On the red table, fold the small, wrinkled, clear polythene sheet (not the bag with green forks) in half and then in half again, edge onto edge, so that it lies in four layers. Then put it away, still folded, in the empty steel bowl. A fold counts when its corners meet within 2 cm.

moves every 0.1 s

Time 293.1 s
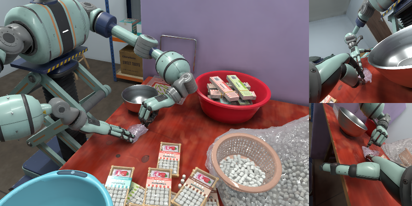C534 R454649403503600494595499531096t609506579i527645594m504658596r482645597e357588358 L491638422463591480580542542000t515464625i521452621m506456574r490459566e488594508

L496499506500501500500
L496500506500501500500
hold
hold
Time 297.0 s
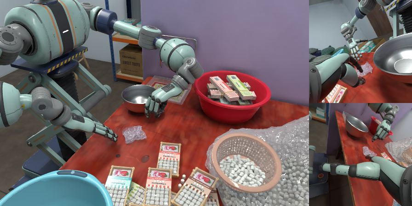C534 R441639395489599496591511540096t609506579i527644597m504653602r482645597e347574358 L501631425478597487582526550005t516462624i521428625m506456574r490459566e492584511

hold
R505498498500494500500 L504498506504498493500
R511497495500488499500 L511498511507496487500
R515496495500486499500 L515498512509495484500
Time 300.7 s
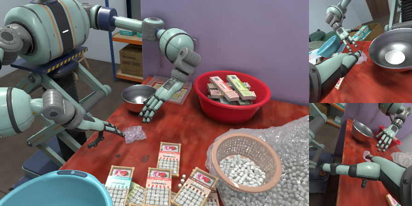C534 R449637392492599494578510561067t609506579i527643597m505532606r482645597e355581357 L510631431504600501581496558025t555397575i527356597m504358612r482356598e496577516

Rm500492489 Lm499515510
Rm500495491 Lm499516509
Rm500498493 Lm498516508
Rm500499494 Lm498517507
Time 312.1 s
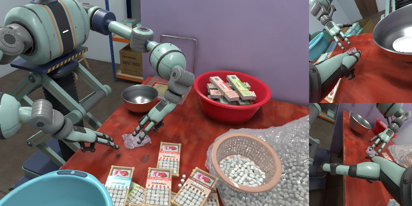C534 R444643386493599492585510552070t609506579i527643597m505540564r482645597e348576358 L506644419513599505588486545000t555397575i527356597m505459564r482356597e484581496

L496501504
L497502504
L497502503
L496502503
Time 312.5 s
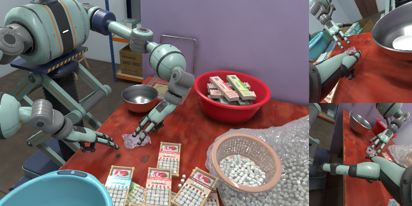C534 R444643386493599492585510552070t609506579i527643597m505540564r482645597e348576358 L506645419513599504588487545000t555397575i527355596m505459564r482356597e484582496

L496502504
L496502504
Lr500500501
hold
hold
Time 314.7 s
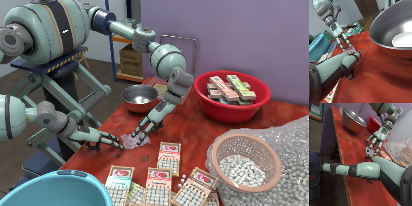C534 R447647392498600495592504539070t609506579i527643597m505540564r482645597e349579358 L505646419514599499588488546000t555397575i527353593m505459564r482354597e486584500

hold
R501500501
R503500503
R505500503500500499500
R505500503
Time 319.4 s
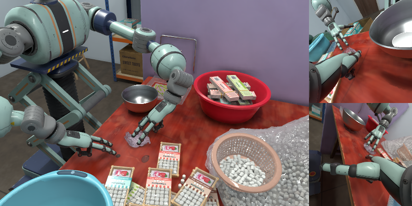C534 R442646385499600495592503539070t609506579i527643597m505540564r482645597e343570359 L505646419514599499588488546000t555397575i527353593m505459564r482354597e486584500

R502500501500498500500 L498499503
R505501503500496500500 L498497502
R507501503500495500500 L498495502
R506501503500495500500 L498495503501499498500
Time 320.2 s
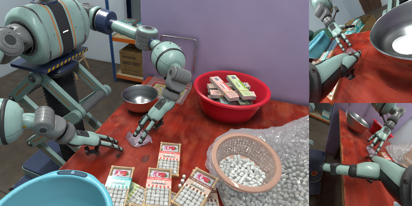C534 R448647387499600494587504550070t609506579i527643597m505540564r482645597e348578358 L506645421517599502585484550000t555397575i527356596m505459564r482355597e489582504

R503500501500497499500 L498504502
R500500500 L498504502
R499500500500500500500
hold
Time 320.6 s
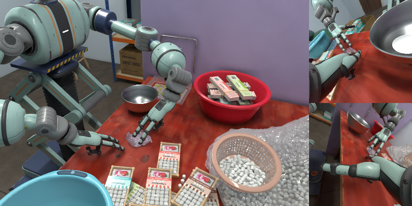C534 R448648387499600495586504551070t609506579i527643597m505540564r482645597e350580358 L506645421516599501585486550000t555397575i527354594m505459564r482355597e489583504

hold
hold
hold
L498502502
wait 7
L498503502
hold
L497502502
hold
hold
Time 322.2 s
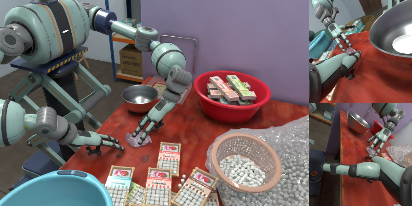C534 R448648387499600495586504551070t609506579i527643597m505540564r482645597e350580358 L506646420515599501585486551000t555397575i527354593m505459564r482355597e489583504

hold
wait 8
R503499503
R507499505
R509500505
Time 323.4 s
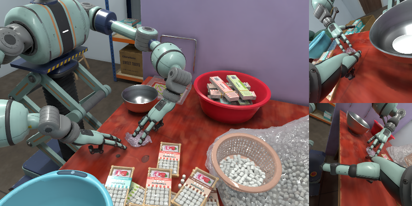C534 R450647388499600495586503551070t609506579i527643597m505540564r482645597e351582358 L506646420516599501585486551000t555397575i527354593m505459564r482355597e489583504

R509500505
R509500505
R508499505
R508499505
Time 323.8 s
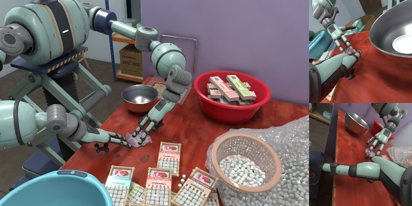C534 R455647391499600495586504551070t609506579i527643597m505540564r482645597e355586358 L506646420515599501585486551000t555397575i527354593m505459564r482355597e489583504

R507499505
R506499504
R504498503
R503497502
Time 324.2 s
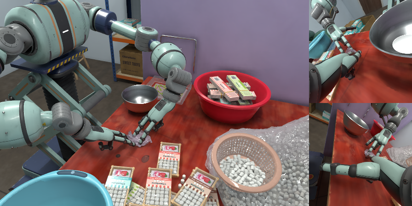C534 R457647392499600495586504551070t609506579i527643597m505540564r482645597e358589358 L506646420515599501585486551000t555397575i527354593m505459564r482355597e489583504

R503496502
R503496502
R503496502
R502496502
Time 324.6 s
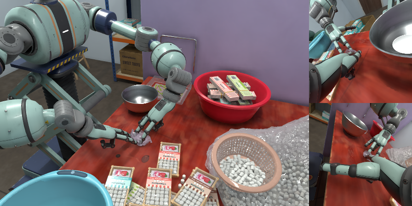C534 R459646393499600495586504551070t609506579i527643597m505540564r482645597e360590358 L506646420515599501585486551000t555397575i527354593m505459564r482355597e489583504

R502496502
R502495502
R503495502
R503496503
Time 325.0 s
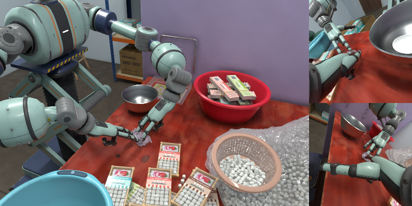C534 R461644394499600495586504551070t609506579i527643597m505540564r482645597e362591358 L506646420516599501585486551000t555397575i527354593m505459564r482355597e489583504

R502497502
R501498501
hold
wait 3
R500500501
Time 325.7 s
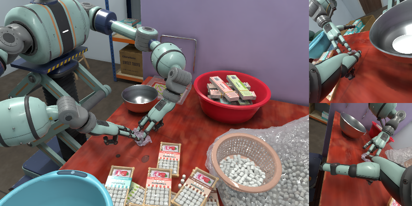C534 R461643394499600495586504551070t609506579i527643597m505540564r482645597e363592358 L506646420515599501585486551000t555397575i527354593m505459564r482355597e489583504

R501500502
R502500502
R502499502
R502498502
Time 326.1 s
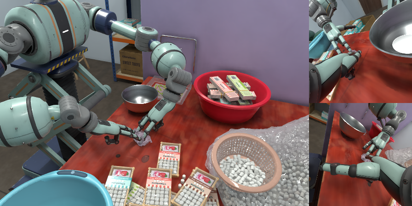C534 R462643395499600495586504551070t609506579i527643597m505540564r483644598e364593358 L506646421516599501585486551000t555397575i527354593m505459564r482355597e489583504

R502497502 L498502502
R503497502
R503498502
R502498502
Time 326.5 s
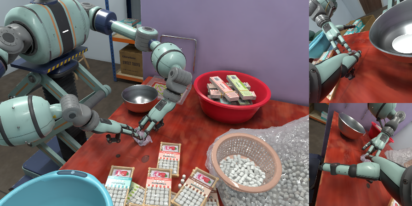C534 R464642396499600495586503551070t609506579i527642598m505540564r482643599e365593358 L506646421515599501585486551000t555397575i527353593m505459564r482355597e489583504

R502498502 L497502502501500498500
R502498502
hold
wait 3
R498500500 L497501501
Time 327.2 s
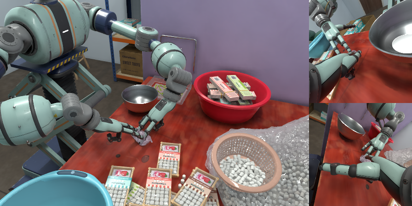C534 R464642396500600495586503551070t609506579i527643598m505540564r482643599e366594358 L506646421515599501585486551000t555397575i527353593m505459564r482355597e489584504

R497499499 L497500502
R498499500 L499499502
L501499503
R500500501 L502499504
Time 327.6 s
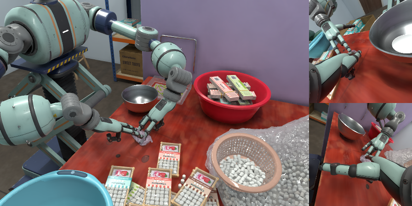C534 R464641396499600495586503551070t609506579i527643597m505540564r482645597e366593358 L506645421516599501585486551000t555397575i527354594m505459564r482355597e489583504

R501502501 L503499505501500498500
R502503502 L504499506
R502504502 L504500506
R502504501 L504500506
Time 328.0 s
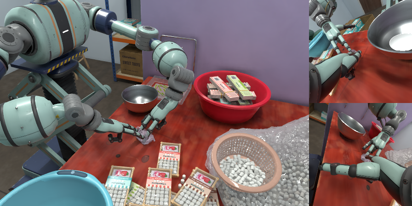C534 R465643397499600495586504551070t609506579i527643597m505540564r482645597e367595359 L509645422517599502585485551000t555397575i527354594m505459564r482355597e489583505

R501505501 L505499506
R501506501 L506499506
R501506502 L506499506
R500506502 L506498506
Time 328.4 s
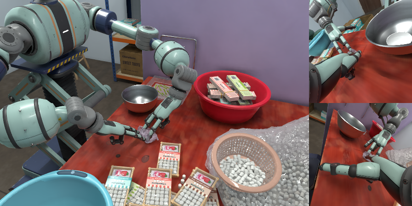C534 R466645397499600495586504551070t609506579i527643597m505540564r482645597e368596359 L512645424517599502585485551000t555397575i527354594m505459564r482355597e489583505

R500505501 L506497507
R500503500 L506496507
R500502500 L508494507
L508492507
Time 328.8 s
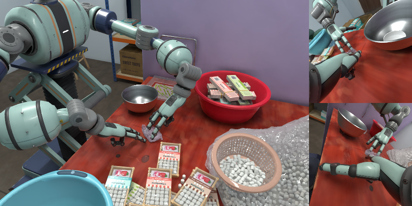C534 R466647397499600495586504551070t609506579i527643597m505540564r482645597e368597359 L516644426517598502585484551000t555397575i527356597m505459564r482355597e489582504

R499500501 L507491508
L503493507
L499496505500500500500
hold
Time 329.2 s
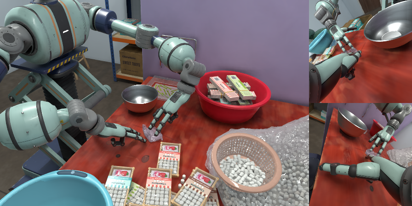C534 R466648397499600495586504551070t609506579i527643597m505540564r482645597e368597359 L519642427517598502585484550000t555397575i527356597m505459564r482355597e489581504

hold
hold
R498496500 L498500504
R498493500 L500502506
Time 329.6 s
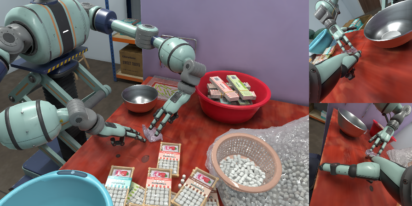C534 R466647397499600495586504551070t609506579i527643597m505540564r482645597e368597359 L520642427517599502585484550000t555397575i527356597m505459564r482355597e489581503

R498492500500501500500 L500502507499500501500
R498492500 L500502507
R498491500 L499502506
R498492500 L497502505
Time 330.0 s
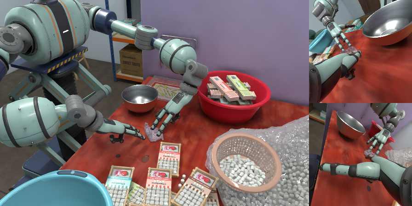C534 R466643397499600495586504551070t609506579i527643597m505540564r482645597e368596359 L522644428516599501585486550000t555397575i527356597m505459564r482355597e489582503

R498495500 L496502505500500500500
L495502505
L495502504
L495502504
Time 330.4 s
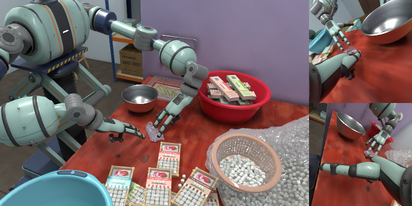C534 R466643397499600495586504551070t609506579i527643597m505540564r482645597e368595359 L522645429516599501585486550000t555397575i527356597m505459564r482355597e488582502

hold
hold
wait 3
L495500504
L495501504
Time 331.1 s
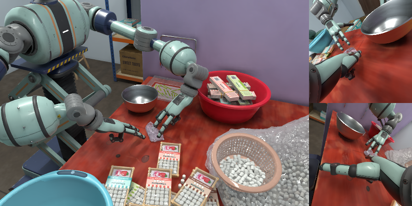C534 R466643397499600495586504551070t609506579i527643597m505540564r482645597e368595359 L522645429515599501585487551000t555397575i527355595m505459564r482355597e488583502

hold
hold
hold
L495501504
hold
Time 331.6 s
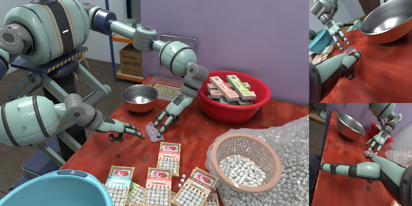C534 R466643397499600495586504551070t609506579i527643597m505540564r482645597e368595359 L522646429515599501585487550000t555397575i527354594m505459564r482355597e488583501

hold
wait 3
L494501505
hold
hold
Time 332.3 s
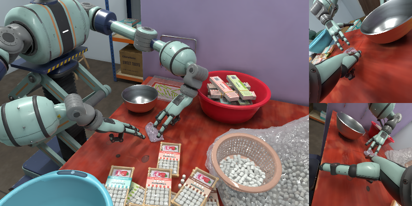C534 R466643397499600495586504551070t609506579i527643597m505540564r482645597e368595359 L521646429515599501585487551000t555397575i526354594m505459564r482355597e488583502

L495501504
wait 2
R502497503500502500500
R504494506500504499500 L495501504
R505492508500505499500
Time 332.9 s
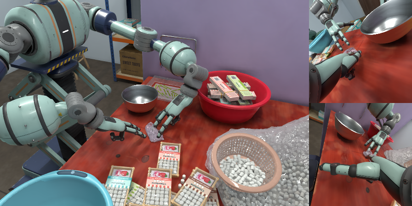C534 R467642398499600495588503548070t609506579i527643597m505540564r482645597e369596359 L521646429514599501585487551000t555397575i526354594m505459564r482355597e488583502

R504493507500505500500
R504495507500505500500
R504496506500504500500
R504498505
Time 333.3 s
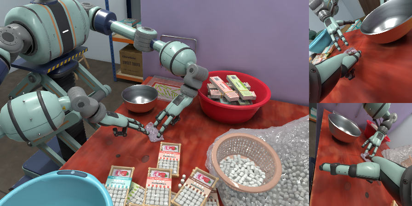C534 R469639401499600495591503542070t609506579i527643597m505540564r482645597e372597359 L521646429514599501585487551000t555397575i526354594m505459564r482355597e488583502

R504501503
R503503502
R503503502
R502503502
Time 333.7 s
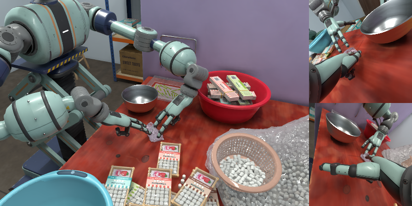C534 R471640402499600495591503542070t609506579i527643597m505540564r482645597e374599360 L521646429514599501585487551000t555397575i526354594m505459564r482355597e488583502

R502503502
R502504502
R502504501
R502504501
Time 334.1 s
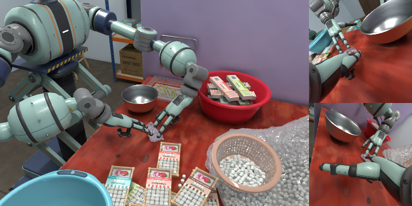C534 R472642403499600495591504542070t609506579i527643597m505540564r482645597e375600361 L521646429514599501585487551000t555397575i526354594m505459564r482355597e488583502

R502504501
R501504501
R501504501
R501504501
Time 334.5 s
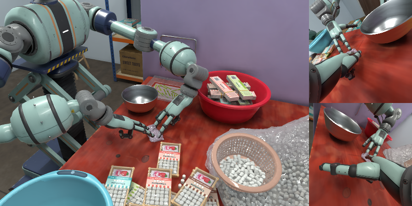C534 R473644403499600495591504542070t609506579i527643597m505540564r482645597e376602361 L521646429514599501585487551000t555397575i526354594m505459564r482355597e488583502

R501504501
R501504501
R501503501
R500502501
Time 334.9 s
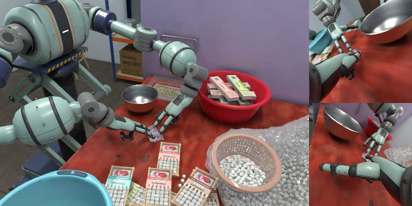C534 R474646403499600495591503542070t609506579i527643597m505540564r482645597e377603362 L521646429514599501585487551000t555397575i526354594m505459564r482355597e488583502

hold
hold
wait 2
R499500500501500500500
R499501500
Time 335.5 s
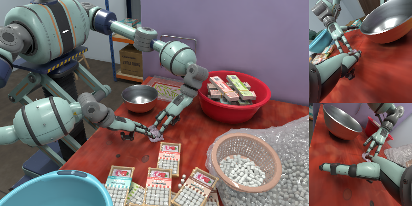C534 R474646404499600495591503542070t609506579i527643597m505540564r482645597e377603362 L521646429514599501585487551000t555397575i526354594m505459564r482355597e488583502

R499502500502500501500
R499502500502500501500
hold
R499500501
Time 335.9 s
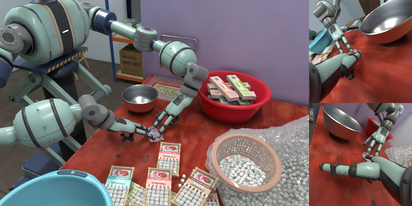C534 R474647404498600498591503542070t609506579i527643597m505540564r482645597e377603362 L521646429514599501585487551000t555397575i526354594m505459564r482355597e488583502

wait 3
R499500500
R499501500
R499503500
R499504500
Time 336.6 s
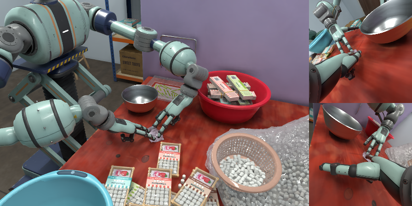C534 R474648404498600498591503542071t609506579i527644596m505540564r482645597e377603362 L521646429514599501585487551000t555397575i526354594m505459564r482355597e488583502

R499504500
R499504500
hold
R499503500
